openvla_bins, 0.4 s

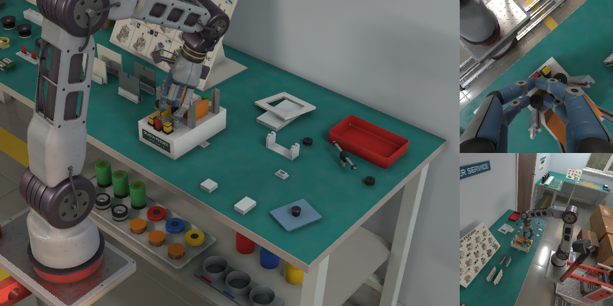R -148 -113 1792, -39 77 50, -16 -59 79, 0, tips 18 -6 143, 18 4 141, -18 17 146, -18 -17 146. Base. Camera 1100, 2 -80 -59

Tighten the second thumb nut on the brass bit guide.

128 126 130 127 173 162 0 128 128 128 128 128 128 128 128 128 128 128 128 128 128 128
